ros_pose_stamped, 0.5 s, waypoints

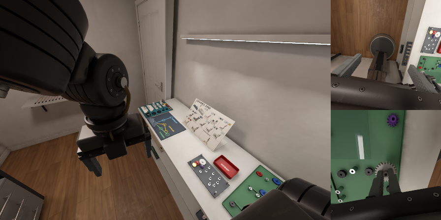R 35 -482 74, -1 0 -100, -37 93 0, 13. L 316 -1 537, 0 0 -100, 0 -100 0, 110. Base. Head -23 34. Camera 131 -34 799, 76 -32 -56, -39 -92 0
right_pose: {position: {x: 0.0346, y: -0.4820, z: 0.0742}, orientation: {x: 0.190, y: -0.982, z: 0.000, w: 0.004}}
right_gripper: {position: 0.0127}
left_pose: {position: {x: 0.3158, y: -0.0009, z: 0.5367}, orientation: {x: 1.000, y: 0.001, z: 0.000, w: 0.000}}
left_gripper: {position: 0.1100}
base: {forward: 0.0000, left: 0.0000, turn_left: 0.000}
head: {pan: -0.399, tilt: 0.601}

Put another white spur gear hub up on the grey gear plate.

right_pose: {position: {x: 0.2328, y: -0.4554, z: 0.0758}, orientation: {x: 0.147, y: -0.989, z: 0.001, w: -0.002}}
right_gripper: {position: 0.0000}
left_pose: {position: {x: 0.3164, y: -0.0014, z: 0.5366}, orientation: {x: 1.000, y: 0.001, z: 0.000, w: 0.000}}
base: {forward: -0.0001, left: 0.0000, turn_left: 0.000}
